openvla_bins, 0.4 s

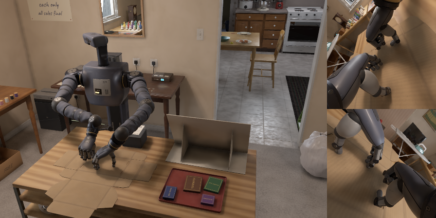R -398 285 1601, -1 95 30, -28 29 -92, 9, tips 16 19 106, 20 42 63, 6 44 74, -10 41 66, -21 39 59. L -304 295 1550, 2 91 42, 100 -2 -1, 66, tips 14 -5 124, 21 -90 125, 4 -83 125, -12 -86 122, -27 -88 109. Base. Camera 945, -3 -90 -43

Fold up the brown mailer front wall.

129 85 138 116 127 131 21 128 128 128 128 128 128 128 128 128 128 128 128 128 128 128 128 128 128 128 128 128 134 128 127 127 128 129 128 128 128 128 128 128 128 128 128 128 128 128 128
